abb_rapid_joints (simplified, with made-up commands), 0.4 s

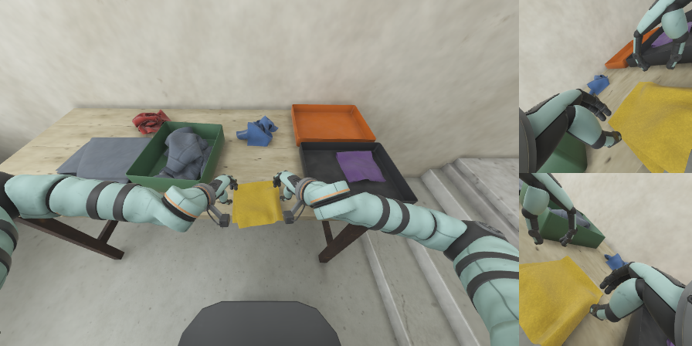R joints 50 48 -51 131 46 -86 91, 461 -61 879, 19 21 -96, 91 32 25, 30, tips 12 18 104, 18 61 105, 4 60 105. L joints 75 61 -82 135 39 -78 121, 453 83 874, 20 -22 -95, -95 21 -25, 30, tips 13 -18 104, 18 -61 105, 3 -61 105. Torso joints 200. Base. Head 0 40. Camera 169 0 1318, 64 0 -77, 0 -100 0
T_ROB_R: MoveAbsJ [50.4,48.3,-51.4,131.2,46.0,-85.7,90.6], v10, fine, tool0;
T_ROB_R: g_MoveTo 29.6;
T_ROB_R: Set_thumb [12.5,18.3,104.1];
T_ROB_R: Set_index [17.6,60.7,105.0];
T_ROB_R: Set_middle [3.7,60.3,104.9];
T_ROB_L: MoveAbsJ [74.7,61.4,-82.1,135.1,38.6,-78.5,120.9], v10, fine, tool0;
T_ROB_L: g_MoveTo 30.3;
T_ROB_L: Set_thumb [12.5,-17.9,104.4];
T_ROB_L: Set_index [17.6,-60.6,105.3];
T_ROB_L: Set_middle [3.3,-61.0,105.0];
Set_torso [199.8];
Set_base [0.0,0.0,0.0];
Set_head [0.0,40.0];

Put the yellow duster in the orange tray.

T_ROB_R: MoveAbsJ [57.2,46.3,-50.9,119.7,62.2,-85.5,86.9], v150, fine, tool0;
T_ROB_R: g_MoveTo 29.9;
T_ROB_R: Set_thumb [12.5,18.0,104.2];
T_ROB_R: Set_index [17.6,61.2,105.3];
T_ROB_R: Set_middle [3.7,59.8,104.7];
T_ROB_L: MoveAbsJ [78.7,59.7,-80.7,126.4,53.8,-73.1,117.9], v100, fine, tool0;
T_ROB_L: Set_thumb [12.6,-18.0,105.1];
T_ROB_L: Set_middle [3.3,-61.3,105.0];
